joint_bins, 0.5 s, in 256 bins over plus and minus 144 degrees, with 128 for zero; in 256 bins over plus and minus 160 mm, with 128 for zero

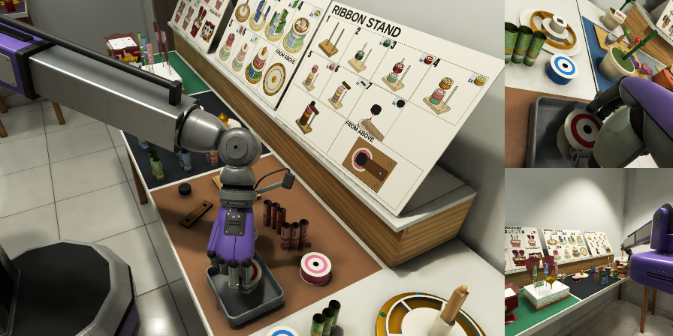R joints 41 78 277 -38 -71 86, 569 -597 54, 0 0 -100, -45 -90 0, 34, tips 16 21 121, 24 74 123, 5 67 122, -8 29 64, -17 31 57. Torso joints 714. Base. Camera 444 -988 616, 27 74 -61, 94 -35 0

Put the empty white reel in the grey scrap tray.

128 126 132 128 129 129 53 128 128 128 128 128 128 128 128 128 128 128 128 128 128 128 128 128 128 128
